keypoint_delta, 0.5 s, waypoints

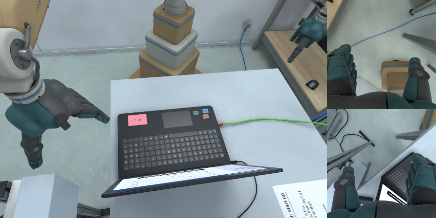R -230 462 208, 0 100 1, 60 -1 80, 156, tips 0 -96 181, 43 93 184, 14 93 184, -14 93 184, -43 93 184. L 783 663 836, 0 100 0, -60 0 -80, 156, tips 0 97 180, 43 -93 183, 14 -93 183, -14 -93 183, -43 -93 183. Camera 648, 5 85 53, 100 -6 0

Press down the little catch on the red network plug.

R500449500500500501500501501 L500449500
